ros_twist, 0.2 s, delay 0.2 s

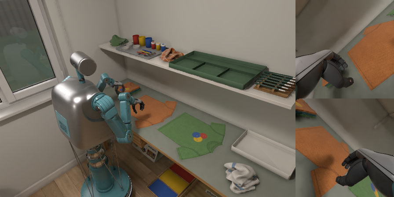R 390 -145 952, 7 -1 -100, 100 -4 7, 38, tips 15 20 125, 21 73 125, 4 73 126. L 462 176 971, 5 0 -100, -100 1 -5, 37, tips 15 -21 124, 21 -73 126, 4 -73 126. Base. Camera -437 -1197 1875, 57 64 -52, 71 -70 -9

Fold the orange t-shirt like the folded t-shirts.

right_twist: {linear: {x: 0.000, y: 0.000, z: -0.037}, angular: {x: -0.02, y: 0.04, z: 0.00}}
right_gripper: {position: 0.037}
right_thumb: {thumb_x: 0.000, thumb_y: 0.000, thumb_z: 0.000}
right_index: {index_x: 0.000, index_y: 0.000, index_z: 0.000}
right_middle: {middle_x: 0.000, middle_y: 0.000, middle_z: 0.000}
left_twist: {linear: {x: -0.001, y: -0.001, z: -0.021}, angular: {x: -0.03, y: -0.04, z: 0.00}}
left_gripper: {position: 0.037}
left_thumb: {thumb_x: 0.000, thumb_y: 0.000, thumb_z: 0.000}
left_index: {index_x: 0.000, index_y: 0.000, index_z: 0.000}
left_middle: {middle_x: 0.000, middle_y: 0.000, middle_z: 0.000}
cmd_vel: {linear: {x: 0.000, y: 0.000}, angular: {z: 0.00}}
